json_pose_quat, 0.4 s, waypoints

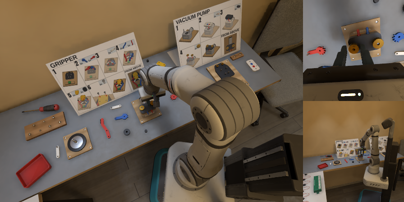R 271 -274 893, 0 0 -100, 90 43 0, 32. Base. Camera 196 114 1651, 10 -46 -88, -99 -14 -3
{"arm": {"position": [0.271, -0.274, 0.893], "rotation": [0.001, -0.534, -0.846, -0.001], "gripper": 0.032}, "base": [0.000, 0.000, 0.000]}

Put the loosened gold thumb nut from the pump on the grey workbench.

{"arm": {"position": [0.272, -0.273, 0.893], "rotation": [0.001, -0.716, -0.698, -0.002]}}
